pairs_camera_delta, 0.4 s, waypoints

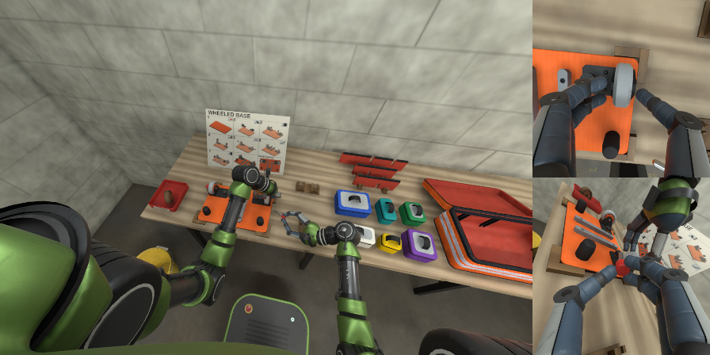R 81 165 779, -77 -42 48, 38 -91 -18, 7, tips 0 -13 145, 12 12 146, -12 9 146. L 3 81 864, 2 35 94, 98 18 -9, 37, tips 0 27 145, 12 -26 147, -12 -26 147. Base. Head 12 53. Camera 1664, 0 -61 -80

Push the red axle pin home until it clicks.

R: position x=+9 y=-32 z=+43 rotation rx=-1.4 ry=-8.9 rz=-9.3 grip=-7 thumb thumb_x=+0 thumb_y=+5 thumb_z=-2 index index_x=+0 index_y=-7 index_z=-3 middle middle_x=+0 middle_y=-1 middle_z=+0 | L: position x=-3 y=-26 z=-34 rotation rx=-2.1 ry=+1.6 rz=-0.5 grip=-1 thumb thumb_x=+0 thumb_y=+0 thumb_z=+0 index index_x=+0 index_y=-1 index_z=+0 middle middle_x=+0 middle_y=+0 middle_z=+0 | base forward=+0 left=+0 turn_left=+0.0
